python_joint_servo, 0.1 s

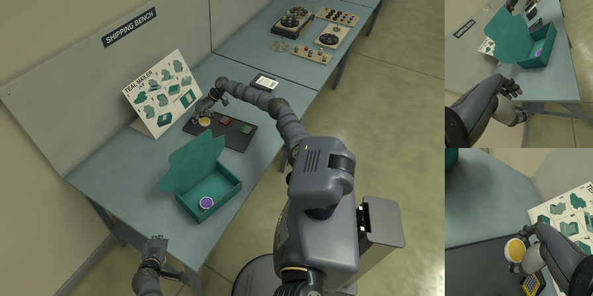R joints 57 69 -54 49 111 -66 -62, 543 -604 77, 0 0 -100, 86 51 0, 54, tips 15 12 125, 24 81 125, 7 80 126, -10 41 60, -21 40 54. L joints 123 40 -144 109 -13 18 98, 502 111 133, 13 -14 -98, -18 97 -16, 40, tips 14 -19 124, 21 -74 126, 4 -74 125, -13 -75 121, -27 -77 109. Torso joints 710. Base. Camera 214 411 1152, 14 -62 -77, -98 -22 -1
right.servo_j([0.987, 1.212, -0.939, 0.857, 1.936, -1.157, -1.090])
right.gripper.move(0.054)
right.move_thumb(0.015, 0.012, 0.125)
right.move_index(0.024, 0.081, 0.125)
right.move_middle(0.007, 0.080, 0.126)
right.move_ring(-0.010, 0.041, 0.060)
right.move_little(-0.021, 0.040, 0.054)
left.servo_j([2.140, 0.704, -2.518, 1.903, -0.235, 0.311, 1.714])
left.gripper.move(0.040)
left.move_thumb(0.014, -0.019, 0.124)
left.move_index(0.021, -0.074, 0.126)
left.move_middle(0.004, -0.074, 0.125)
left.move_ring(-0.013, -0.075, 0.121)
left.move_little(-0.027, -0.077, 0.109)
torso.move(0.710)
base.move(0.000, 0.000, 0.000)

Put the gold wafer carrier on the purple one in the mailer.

right.servo_j([0.967, 1.262, -0.932, 0.936, 1.949, -1.149, -1.054])
right.gripper.move(0.037)
right.move_thumb(0.017, 0.033, 0.122)
right.move_index(0.023, 0.071, 0.124)
right.move_middle(0.006, 0.070, 0.124)
right.move_ring(-0.011, 0.042, 0.060)
right.move_little(-0.021, 0.040, 0.053)
left.servo_j([2.142, 0.706, -2.519, 1.906, -0.236, 0.309, 1.714])
left.move_thumb(0.015, -0.019, 0.124)
left.move_index(0.021, -0.074, 0.125)
left.move_little(-0.028, -0.077, 0.109)
